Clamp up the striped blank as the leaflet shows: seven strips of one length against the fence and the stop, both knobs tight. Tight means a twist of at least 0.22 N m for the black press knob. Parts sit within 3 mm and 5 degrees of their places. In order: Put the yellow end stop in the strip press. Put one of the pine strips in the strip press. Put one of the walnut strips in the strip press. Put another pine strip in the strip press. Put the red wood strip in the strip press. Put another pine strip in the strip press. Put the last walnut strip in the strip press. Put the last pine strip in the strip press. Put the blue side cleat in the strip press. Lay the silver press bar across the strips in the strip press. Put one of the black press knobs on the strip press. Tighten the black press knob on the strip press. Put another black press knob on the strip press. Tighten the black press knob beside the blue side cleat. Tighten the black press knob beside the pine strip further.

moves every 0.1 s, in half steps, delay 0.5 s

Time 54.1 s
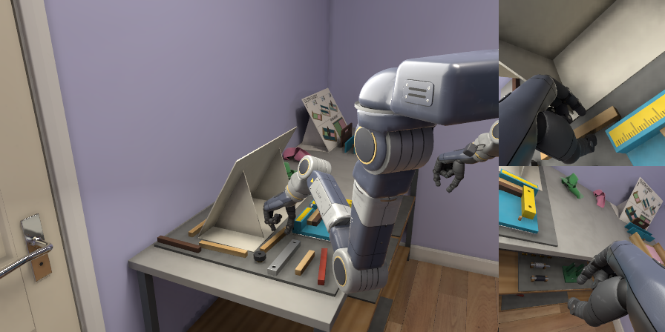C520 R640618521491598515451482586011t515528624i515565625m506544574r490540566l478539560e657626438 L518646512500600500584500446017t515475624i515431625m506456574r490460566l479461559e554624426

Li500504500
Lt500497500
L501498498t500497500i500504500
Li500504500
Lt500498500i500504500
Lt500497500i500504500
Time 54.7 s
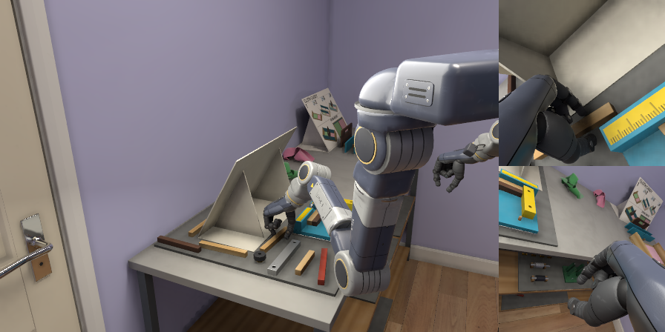C520 R640618521491598515451482586011t515528624i515565625m506544574r490540566l478539560e657626438 L518648512500600500584500446015t515474624i515432625m506456574r490460566l479461559e554625425

Li500504500
Lt500497500i500505500
Lt500497500i501505500
Lt500496499i501505498
Lt501485495i502515494m500500497r500499498l500500498
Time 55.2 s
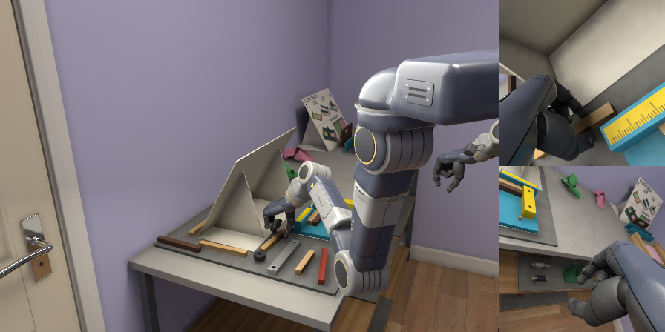C520 R640618521491598515451482586011t515528624i515565625m506544574r490540566l478539560e657626438 L518648512500600500584500446009t515470624i516438625m506456574r490460566l479461559e554625425

Lt503475490i504524488r500500497
Lt503473489i505525488r500500497l501500497
Li505525488m500500497r500500497
Lm501500497r500500497l501499497
L501494498i505525488m500500497r500500497
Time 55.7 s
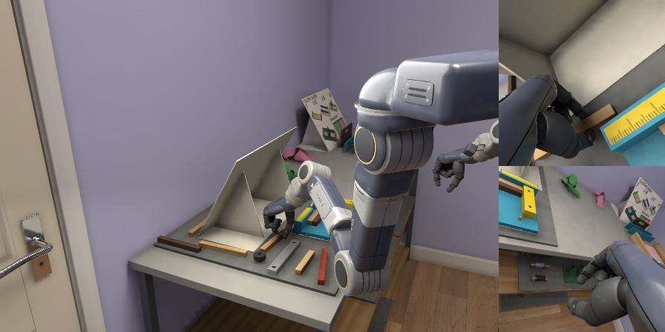C520 R640618521491598515451482586011t515528624i515565625m506544574r490540566l478539560e657626438 L518648512500600500584500446005t515469624i516441625m506456574r490460566l479461559e554625425

L503474499499500502500m500500497r500500497l500500498
L508452501501498504500m500500497r500499497l500500498
L525434506502496507500
L546428513501496509500m500500497r500499498l500499498
L575448529501492509500
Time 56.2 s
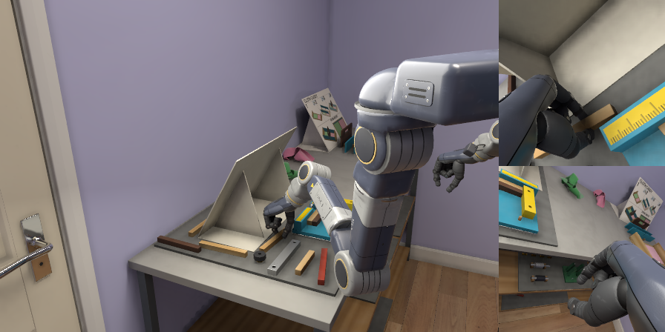C520 R640618521491598515451482586011t515528624i515565625m506544574r490540566l478539560e657626438 L518648512500600500584500446003t515467624i516442625m506456569r490460561l480460555e554625425

L597474545501490504500
L606492556501490498500m500499498r500499499l500499499
L606504560502492494500
L606506562499498496500
L601506558497502497500t504474489r499499499
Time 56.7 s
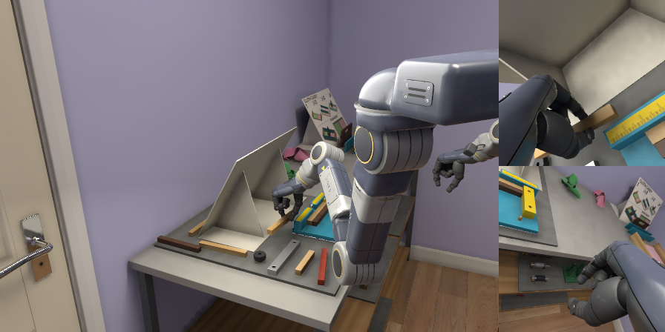C520 R640618521491598515451482586011t515528624i515565625m506544574r490540566l478539560e657626438 L526634515494600501586505449003t515467624i516442625m506456565r490459558l479460552e554623431

L578510545
L552516528501502498500
L523512512501502498500
hold
L499498497
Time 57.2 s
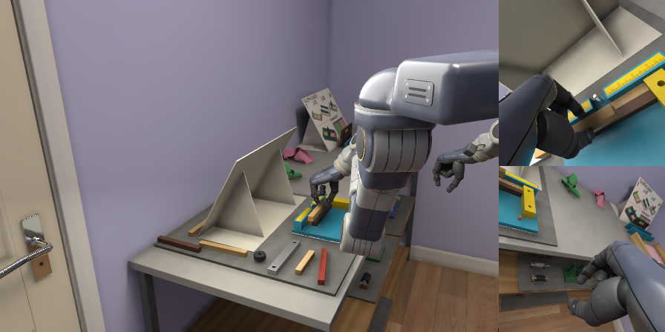C520 R640618521491598515452482586011t515528624i515565625m506544574r490540566l478539560e657626438 L555633531495600501589504454003t515467624i516442625m506455563r490458557l478459551e560616447

hold
L499502497
L501514498501498498500
L500526500499496496500
L500530500
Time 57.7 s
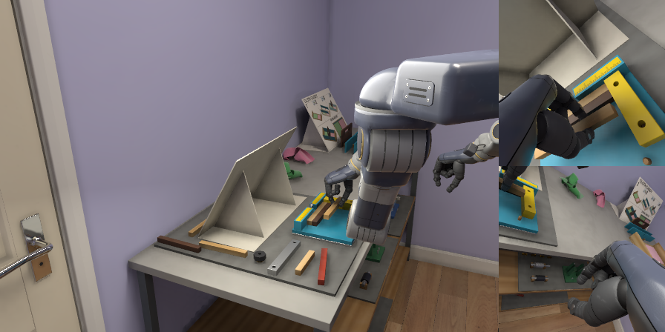C520 R640618521491598515451482586011t515528624i515565625m506544574r490540566l478539560e657626438 L565636537496600500588503453003t515467623i516442625m506455563r490458556l478459551e565612454

L501526498
L502516501
L504508501
L502502501
hold
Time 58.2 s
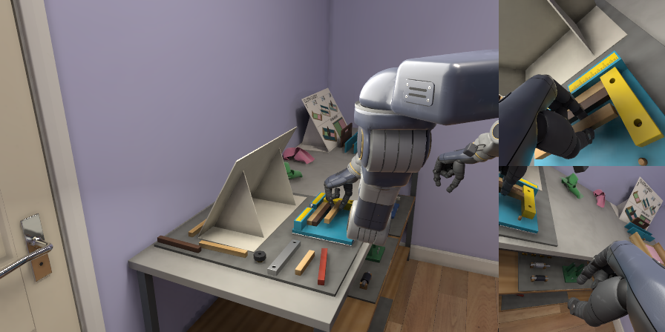C520 R640618521491598515452482586011t515528624i515565625m506544574r490540566l478539560e657626438 L565640537498600500589501454003t515467623i516442625m506455563r490458556l478459551e565612453

hold
Lt503480493i504519492
Lt501493498i501507498
Lt500501500i499499500
Lt500502500i498498500
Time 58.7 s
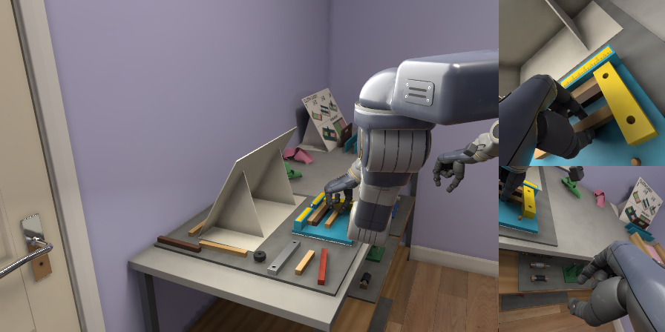C520 R640618521491598515451482586011t515528624i515565625m506544574r490540566l478539560e657626438 L566643537498600499589501454003t515467623i516442625m506455563r490458556l478459551e565612453

Lt501503500i499497500
Lt500503500
hold
L499498497t500501500i499498500m500500502r500502502l500501502
Li499497500m500501506r500501504l500502505
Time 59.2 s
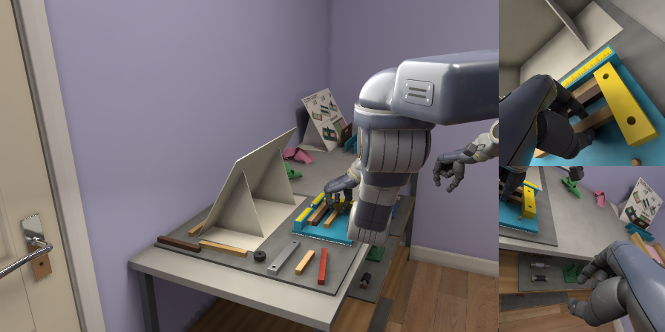C520 R640618521491598515451482586011t515528624i515565625m506544574r490540566l478539560e657626438 L566643537498600500589501454006t515468624i516440625m506455563r490458556l478459551e565612453

Lm500501504l500501504
Lt500501501m500501507r500501506
Lm500499504l501501503
L501496496r500501505
L504482493m500500502r500500502l501501503
L511470487500502500500m500500502r500500502
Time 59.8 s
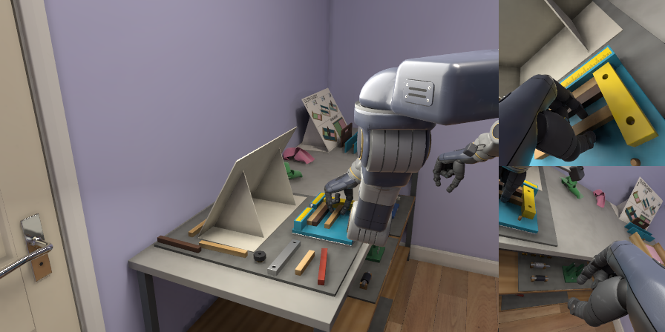C520 R640618521491598515452482586011t515528624i515565625m506544574r490540566l478539560e657626438 L566643538498600500589501454011t515471624i515436625m506455565r490459558l478460553e565612453

L526476471
L539494458499504497500m500500502l500500501
L531516468
L510530489m500501501
L490522505
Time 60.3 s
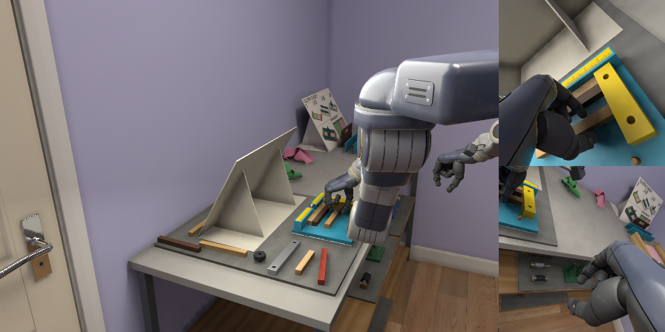C520 R640618521491598515452482586011t515528624i515565625m506544574r490540566l478539560e657626438 L566642537498600500589501454012t515472625i515435625m507455571r490460565l479461558e566612453

L477508513
L475500519
L478498516
L487498508
hold
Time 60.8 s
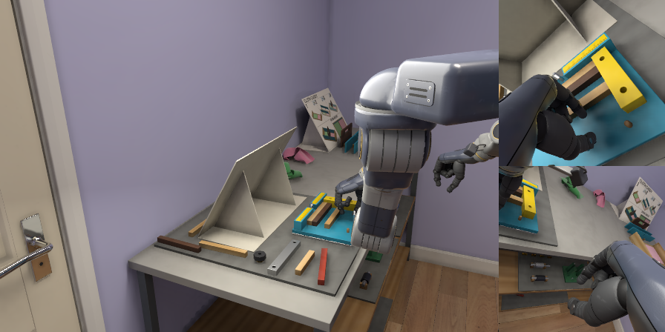C520 R640618521491598515452482586011t515528624i515565625m506544574r490540566l478539560e657626438 L573642531499600499588500452012t515472625i515435625m507456574r490460566l479461559e567615449

hold
Li499497501
R495500496t500496500i500504500
R474504483499494497500 L504498495i499496501
R447510468499486497500 L509494492
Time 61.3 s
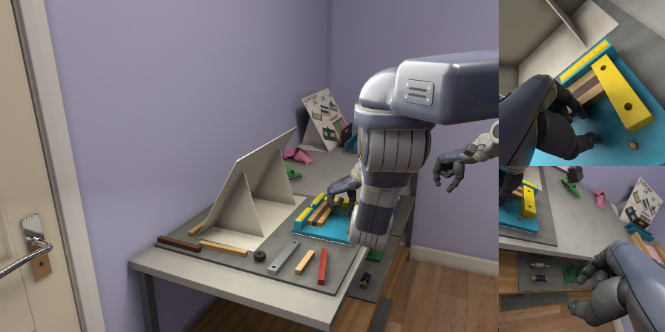C520 R640618521491598515452482586011t515528624i515565625m506544574r490540566l478539560e657626438 L568643535500600499588500452011t515472625i515437625m507456574r490460566l479461559e565614451

R418516454497480497500 L509478492i500497500
R397520443497476495500 L503460491500502500500i500500499
R387522440497474495500 L483460482502512501500
R387524442497472497500 L459468472502522501500i500501500e466522470
R387524442497472497500 L431474454501536503500
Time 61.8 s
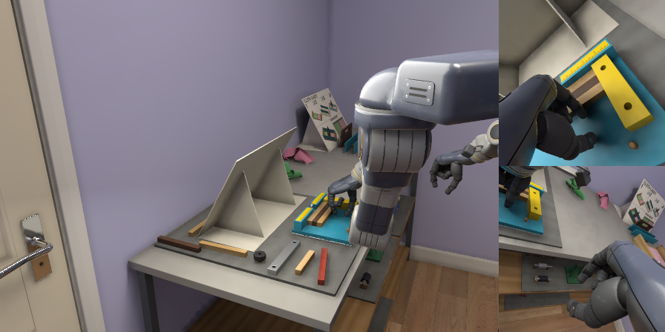C520 R636619519492599514448483584016t515525624i515568625m506544574r490540566l478539560e657626436 L568643534499600499588500452012t515472625i515434626m507456574r490460566l479461559e566614451

R389522440497474497500 L409478438501548504500
R392520439497474497500 L399480429503550505500
R394518440497474497500 L398480426503550503500
R395518440497474497500 L401484423503550503500
R395518442495472496500 L404490422505548504500
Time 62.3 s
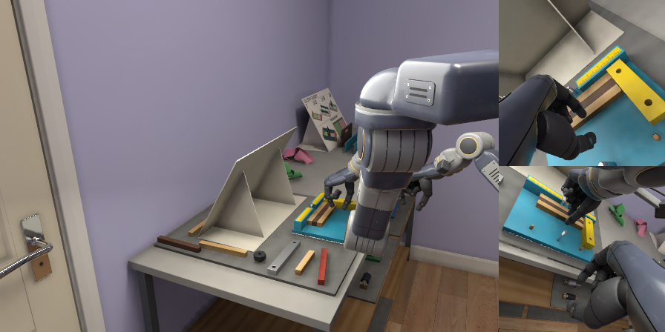C520 R607625504493599509429488570017t515524624i515569625m506544574r490540566l478539560e664624431 L563634530499600500581501442012t515472625i515434625m507456574r490460566l479461559e562616448

R392516444495472496500 L404492420506544502500
R388514444497474497500 L404492420506542500500
R388516444497474497500 L408492421506540500500
R396518445497474497500 L409492424508536501500
R421522457496480499500e449480540 L403486437508530501500
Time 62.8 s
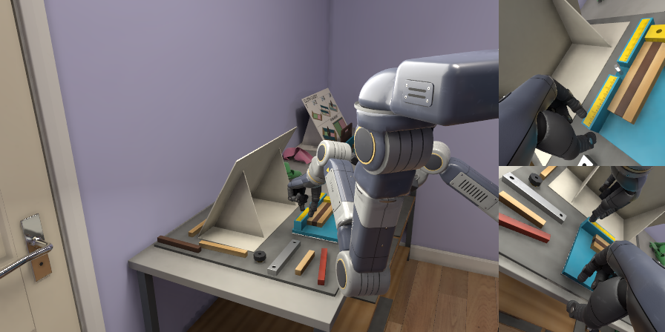C520 R577631487496600505413494550017t515524624i515569625m506544574r490540566l478539560e661626446 L535630510497600504545505411012t515472625i515434626m507456574r490460566l479461559e554625424

R450524473496488501500 L402482453508522501500
R478516491497494501500 L418482475506512500500
L439484493504504501500
L471490499
L494496498
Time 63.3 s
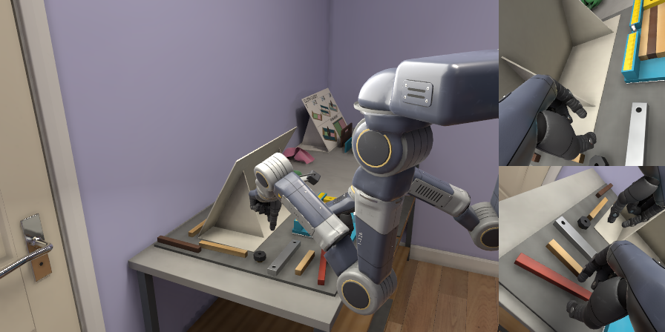C520 R547636472500600501404500527017t515524624i515569625m506544574r490540566l478539560e642623465 L508628489499599513510513401012t515472625i515434626m507456574r490460566l479461559e555626416

hold
R503498499
hold
hold
L504498501
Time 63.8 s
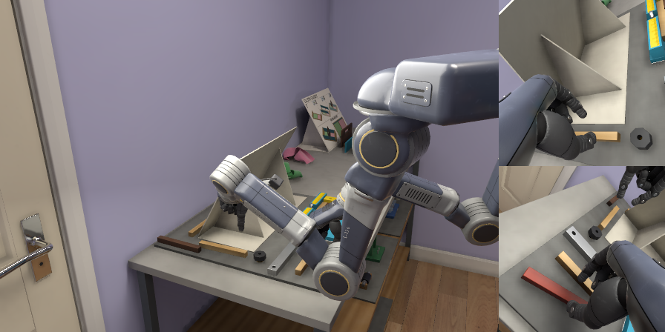C520 R542639470500600500403500523017t515524624i515569625m506544574r490540566l478539560e638621468 L491624485500599517502517401012t515472625i515434626m507456574r490460566l479461559e543623424

L506498502
hold
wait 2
R503518499
R504536499
R504540499
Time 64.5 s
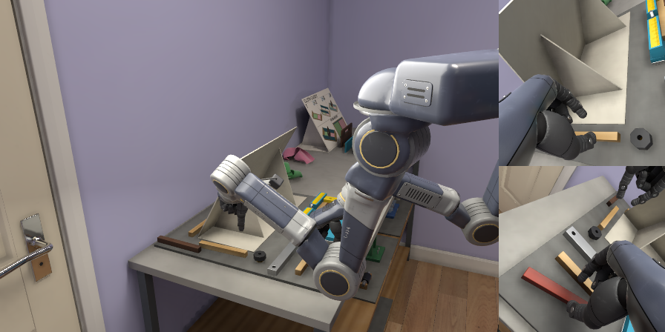C520 R542639470500600500403500523017t515524624i515569625m506544574r490540566l478539560e638621468 L491624485500599517503517401012t515472625i515434626m507456574r490460566l479461559e543623424

R504536501
R504522501
hold
hold
Rt500505500i500496500
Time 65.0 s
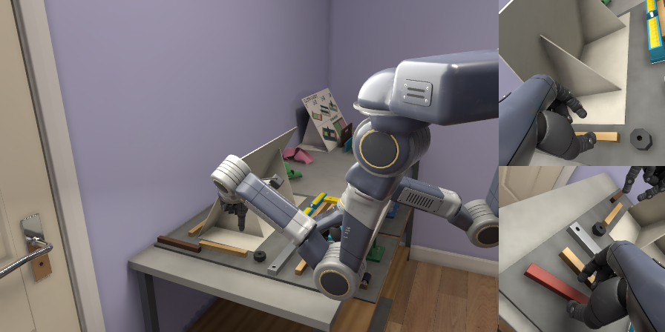C520 R543644470500600500403500523017t515524624i515569625m506544574r490540566l478539560e640622467 L491624485500599517503517401012t515472625i515434626m507456574r490460566l479461559e543623424

Rt500506500i500495500
Ri500495500
Rt500504500i500495500
Rt500504500i500495500
Ri501494500
Rt500504500i501494500
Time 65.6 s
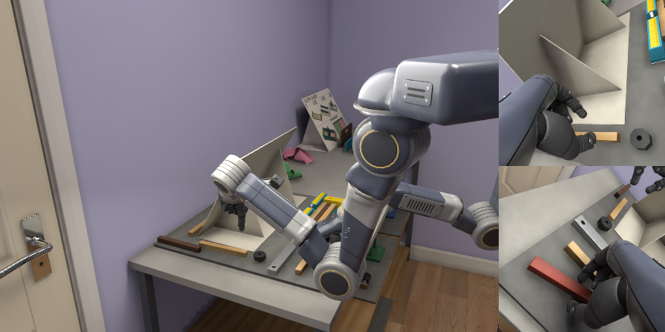C520 R543648470500600500403500523016t515525624i515568625m506544574r490540566l478539560e642623465 L491624485500599517503517401012t515472625i515434626m507456574r490460566l479461559e543623424

Rt500503499i501495499
Rt501512496i502488495m500500498r500500498l501500498
Rt502520492i503480491m500500497r500500497
Rt502523491i503479490m500500497l501500497
Ri504479491m500500497r500500497l501500497
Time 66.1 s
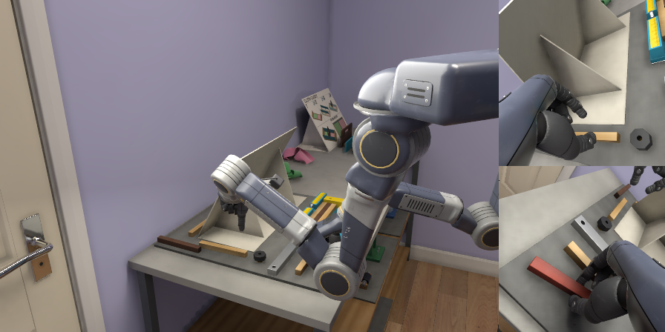C520 R543648470500600500403500523005t515532624i515561626m506544574r490540566l478539560e642623465 L491624485500599517503517401012t515472625i515434626m507456574r490460566l479461559e543623424

R502494501m500500497r500500497
R506472508502502501500m500500497r500500497l500500498
R512448521502504501500t503522492m500500497r500500497l500500498
R524446554499508502500
R537458586499512502500m500500497r500501497l500501498
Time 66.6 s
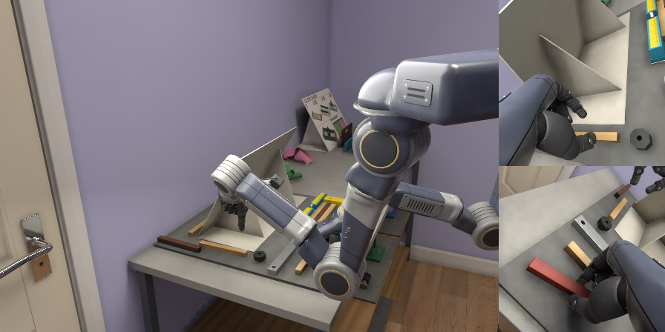C520 R543648470500600500403500523003t515534624i516559625m506544572r490540563l479539557e642623465 L491624485500599517503517401012t515472625i515434626m507456574r490460566l479461559e543623424

R543472605500514500500
R545484614500514500500m500500497l500501498
R545486618501516503500
R548486617501516503500m500501498r499501499l500501499
R547486614502514501500
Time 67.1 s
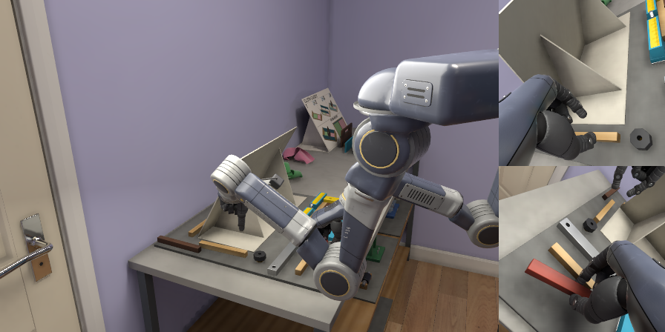C520 R545640477499600501404499526002t515534624i517559625m506544567r490540559l479539554e641622467 L491624485500599517503517401012t515472625i515434626m507456574r490460566l479461559e543623424

R543490607500514500500
R534504581499512502500t504522492m500500499r500501499l500501499
R523516552502508501500
R511512523502504501500
R504502506
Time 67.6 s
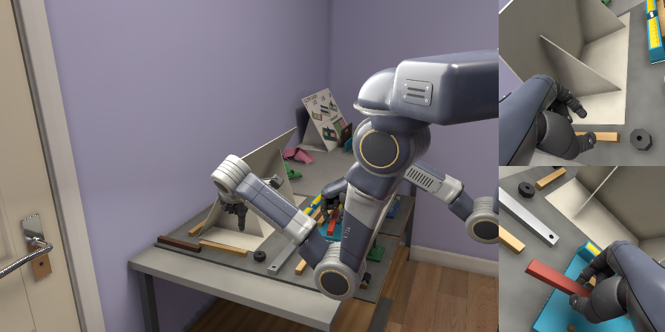C520 R557634508498600501408498540003t515534624i517559625m507544564r490541557l479540552e645622472 L491624485500599517503517401012t515472625i515434626m507456574r490460566l479461559e543623424

hold
hold
R502514501498502499500
R503528503496504499500
R503532503
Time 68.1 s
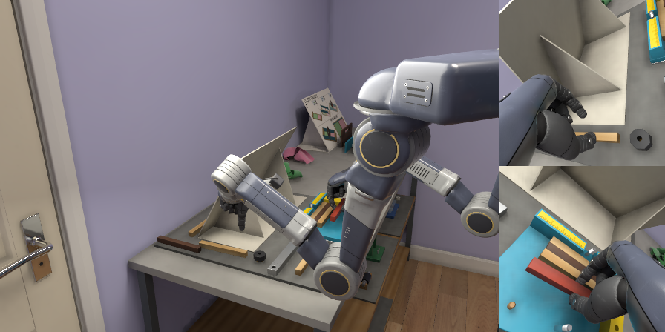C520 R565636528497600501412497548003t516534624i517559625m507545563r490542556l478542551e646620476 L491624485500599517503517401012t515472625i515434626m507456574r490460566l479461559e543623424

R501526503
R503516503
R505508504499500502500
R503502503
hold
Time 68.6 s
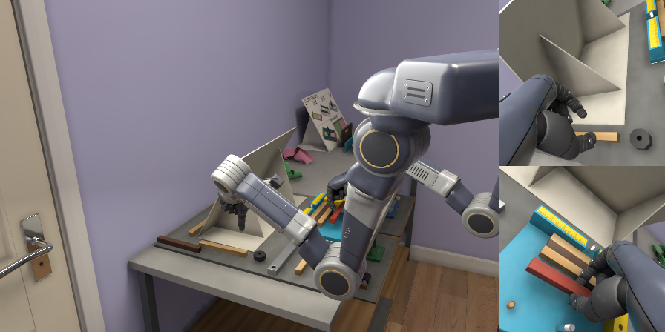C520 R565639528498600500413498549003t516534624i517559625m507545563r490542556l478542550e646621475 L491624485500599517503517401012t515472625i515434626m507456574r490460566l479461559e543623424

hold
Rt503517494i502484494
Rt501506498i501494498
Rt500499500i500501500
Rt500498500i500502500
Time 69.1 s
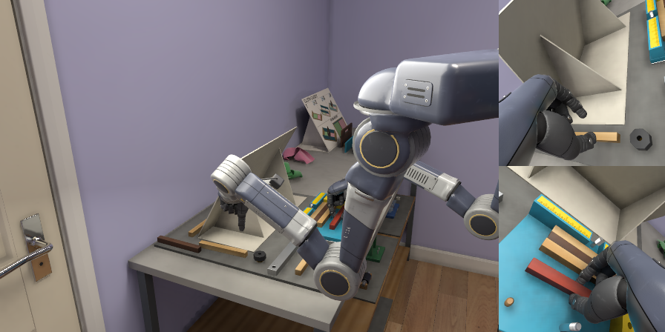C520 R565643529497600499413498550003t516534624i517559625m507545563r490542556l478542550e647621474 L491624485500599517503517401012t515472625i515434626m507456574r490460566l479461559e543623424

Rt500497500i500503500
Rt500497500i500503500
hold
Rt500498500i499502500m500499504r500500503l500499503
Rm500499506r500499504
R503498499m500500506l501498506
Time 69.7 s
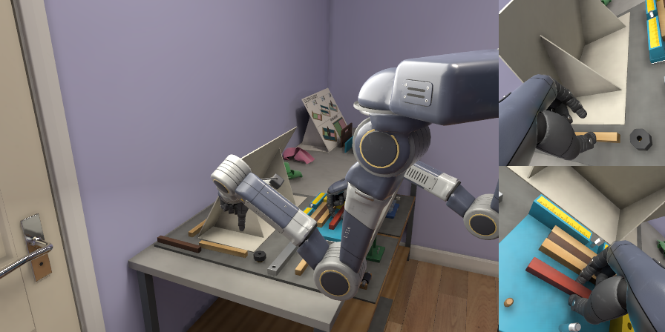C520 R565643529497600499413498550006t516532624i517561626m507545563r490542556l478542550e647621474 L491624485500599517503517401012t515472625i515434626m507456574r490460566l479461559e543623424

Ri499501500r500497504
Rm500500502r500498503
R503494499m500500502r500500502
R503472497r500501501l500500501
R506448494m500500502r500500502l500500501
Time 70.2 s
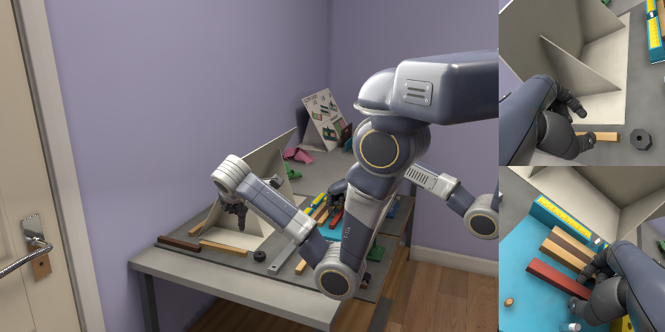C520 R565643529497600499413498550010t516529624i516564625m507544566r490542558l478541553e647621474 L491624485500599517503517401012t515472625i515434626m507456574r490460566l479461559e543623424

R509438490499498497500m500500502r500500502l500500502
R511444485499496497500m499500502r500500502
R518466464m499500502r500500502
R526492446
R521522454m500500502
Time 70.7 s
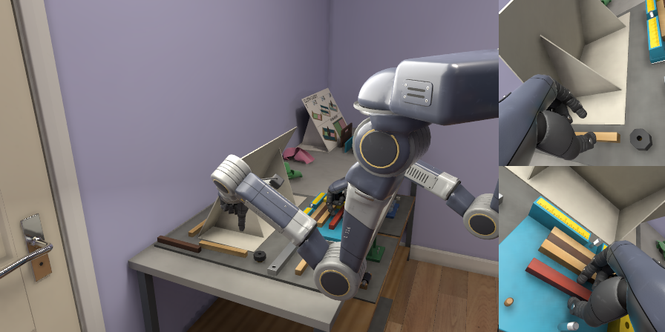C520 R566641529497600499413498550011t516529624i515565625m507544570r490540562l479540557e647621475 L491624485500599517503517401012t515472625i515434626m507456574r490460566l479461559e543623424

R513542473
R506554489
R498554499
R489536509
R480512515
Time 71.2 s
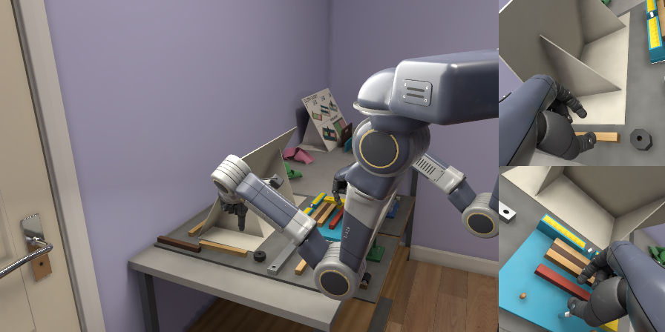C520 R569630522498600499412499548011t516529624i515565625m506544573r490540565l479540559e647621474 L491624485500599517503517401012t515472625i515434626m507456574r490460566l479461559e543623424

R475500517
R479498514
R489498509500500500500
R497498503
Rt499500500
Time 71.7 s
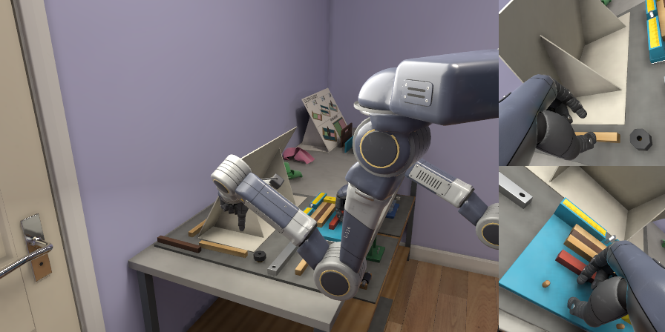C520 R570643519499600498412499548011t516529624i515565625m506544574r490540566l479540559e650624467 L491624485500599517503517401012t515472625i515434626m507456574r490460566l479461559e543623424

Ri499503500
R503498499i499504501 L503504499500504500500t500503500i500497500
R508498496 L509526490497518503500
R513494494i499504501 L516548484491536508500t500503500i500497500
R513476494 L504552501484548510500
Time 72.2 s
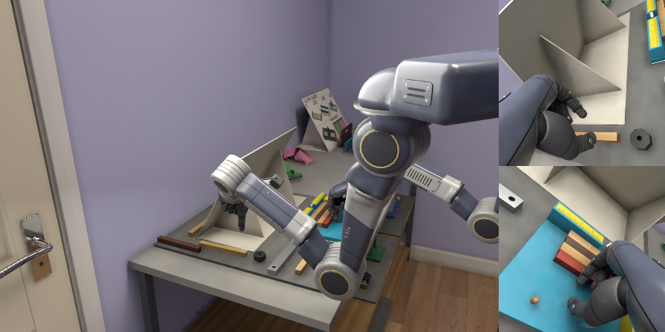C520 R565643523499600498412500548010t516529624i516563625m506544574r490540566l479540559e647622471 L491624485500599517503517401012t515472625i515434626m507456574r490460566l479461559e543623424

R509460497i500500499 L486544523482552509500
R521456499502504501500i500499499 L475538530485542508500
R540456499502508501500i500499500 L474532527489528507500
R571450496503514503500 L487516515494514504500
R594442495504520506500
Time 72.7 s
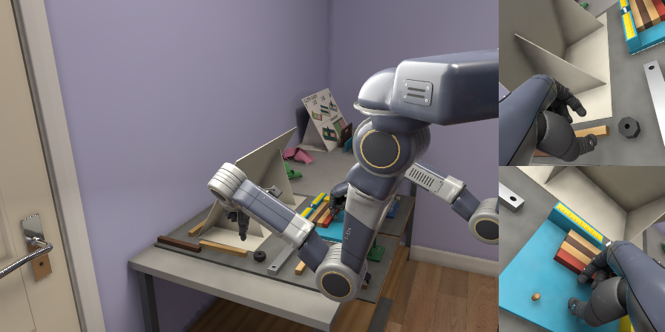C520 R567641522499600498412500548011t515529624i515566626m506544574r490540566l479540559e648622471 L493632483499599512483512402016t515475625i515431626m507456574r490460566l479461559e544624423

R607442493505522504500
R613448495505524504500
R614460500505524504500
R615472502505524504500
R618484501505526504500
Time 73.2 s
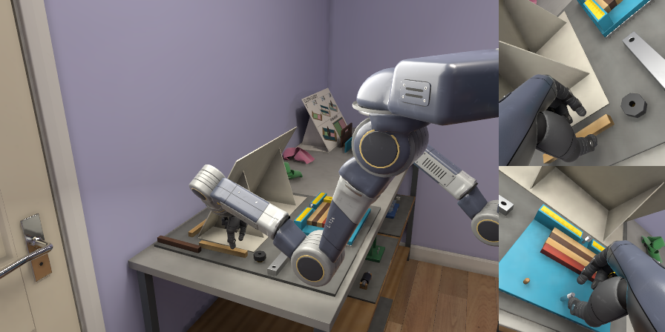C520 R578628522496600501417496555011t515529624i515566626m506544574r490540566l479540559e650623469 L487640489496600502455500410017t515476625i515431626m507456574r490460566l479461560e533619430

R619496497505526504500
R620504495505526504500
R613508495505524504500
R591508498506520502500
R565508500504514501500
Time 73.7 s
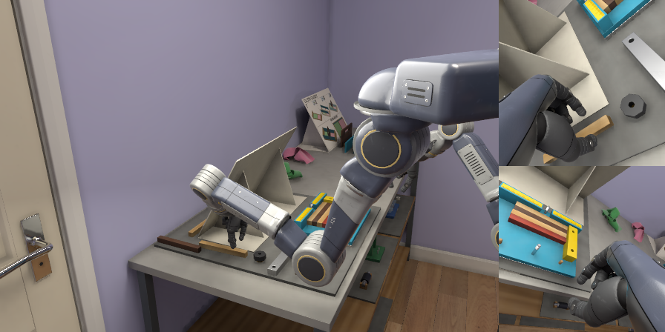C520 R609617521492599508432489572011t515529624i515566626m506544574r490540566l479540559e656626457 L488640489496600502456500410017t515476625i515431626m507456574r490460566l479461560e533619429

R534504499
hold
R503500499
hold
hold
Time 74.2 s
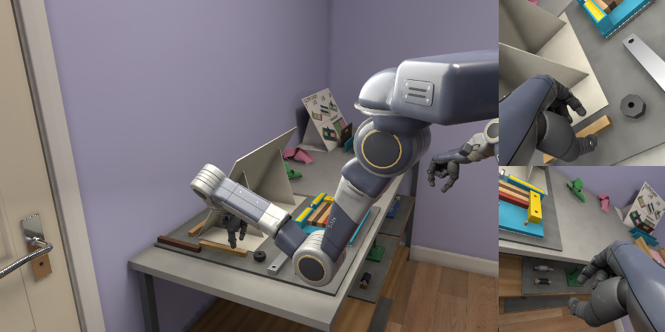C520 R637618521491598515450482585011t515529624i515566626m506544574r490540566l479540559e656626439 L488640489496600502456500410017t515476625i515431626m507456574r490460566l479461560e533619429

hold
L501498498
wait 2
L500516500
L502534501
L502538501501500503500
L502532501
L502520501
hold
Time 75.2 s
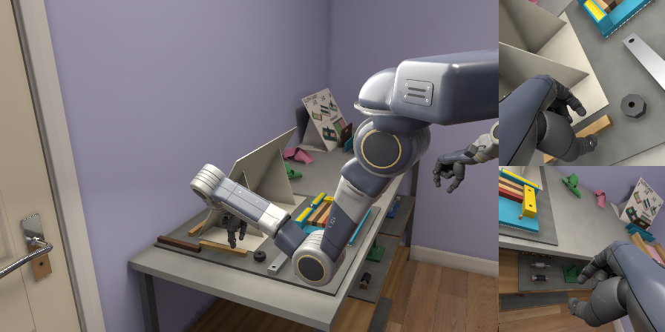C520 R640619521491598515451482585011t515529624i515566626m506544574r490540566l479540559e656626437 L488640489496600502456500410017t515476625i515431626m507456574r490460566l479461560e533619430

hold
hold
Lt500493500i500506500
hold
Lt500493500i500507500
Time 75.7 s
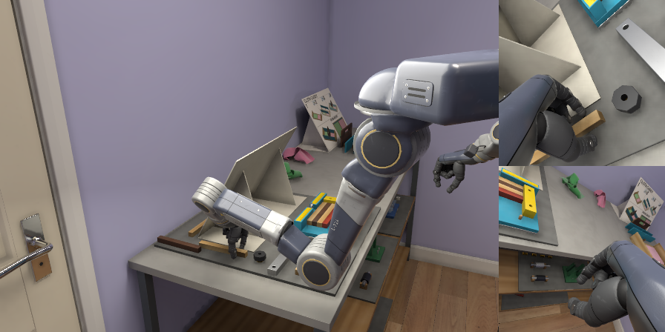C520 R640619521491598515451482585011t515529624i515566626m506544574r490540566l479540559e656626437 L488649490495600502456500410017t515476625i515431626m507456574r490460566l479461560e536620428

Lt500494500i500507500
Lt500495500i501507500
Lt500495500i501508500
Lt501493498i502509497
Lt502480492i504521491m500500497r500500497l500499498
Lt504469485i506531483l501500497
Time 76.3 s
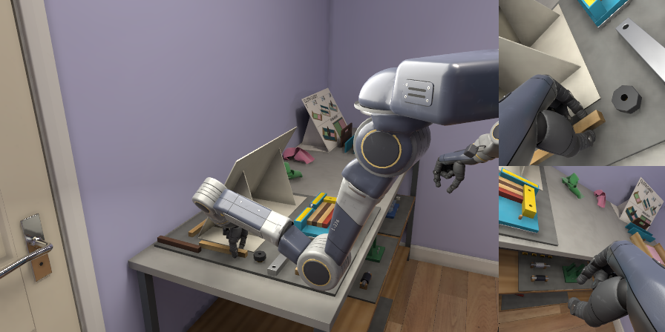C520 R640619521491598515451482585011t515529624i515566626m506544574r490540566l479540559e656626437 L488648490495600503456500410007t515469625i515437626m507456574r490460566l479461560e536620428

Lt504466483i506533482m500500497l501500497
L503494497t504466484m500500497r500500497l501499497
L515474499499492502500m500500497l501500497
L535456501501480504500m500500497r500500497l500500498
L568456504502462507500t505466484m500500497r500499497l500500498
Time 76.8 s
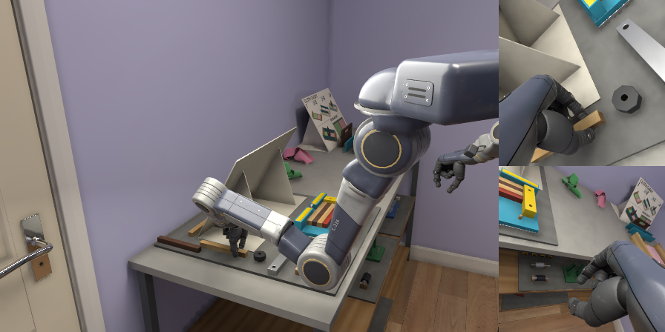C520 R640619521491598515451482585011t515529624i515566626m506544574r490540566l479540559e656626437 L488648490495600503456500410003t515466625i516441626m507456573r490460565l479461558e536620428

L599466507503446509500
L615476510503438509500t506466484i506532483m500500497r500499497l500499498
L619484516503434509500
L615488523504432506500m500500497r500499498
L606490531506434502500m500499498l500499499
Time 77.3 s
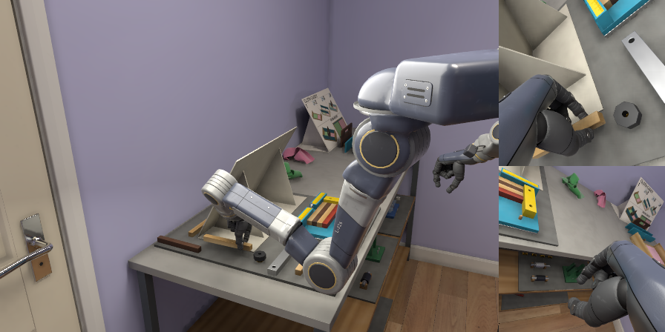C520 R640619521491598515451482585011t515529624i515566626m506544574r490540566l479540559e656626437 L493642490492600502466499406002t514466624i516441626m507456568r490460561l479461554e539622427

L596482548503438497500
L589470569503440491500m500499499r500499499l500499499
L586470585504446487500
L586478591504456489500
L586486589502462494500
